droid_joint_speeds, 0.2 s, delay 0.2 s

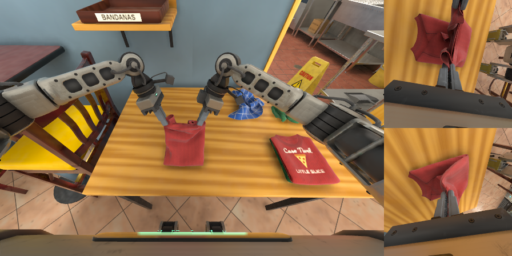R joints 64 24 -64 88 -94 92 -31, 434 -30 150, -21 34 -92, -98 -3 21, 4. L joints 73 38 -78 92 -81 84 -39, 434 104 150, -21 -33 -92, -98 4 21, 4. Torso joints 450. Base. Head 0 52. Camera 115 0 516, 62 0 -79, 0 -100 0

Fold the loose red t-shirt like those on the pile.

[-0.03, -0.14, -0.07, -0.43, -0.09, -0.14, -0.32, 1.00, -0.10, -0.15, -0.04, -0.37, -0.09, -0.13, -0.22, 0.95, 0.000, 0.000, 0.000, 0.00, 0.00, 0.00]
